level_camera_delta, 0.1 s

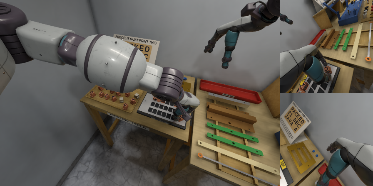R 343 233 459, 0 100 0, -5 0 100, 119, tips 21 -14 152, 30 130 154, 6 130 155. L 195 438 276, 0 100 0, -89 0 -45, 18, tips 21 -31 153, 22 -85 155, 8 -54 93. Base. Head -3 46. Camera 490, 0 72 70, 100 0 0

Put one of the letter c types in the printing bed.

R500500500t500500500 L500500500500500500494t500496500i500506500m500500500 B500500500
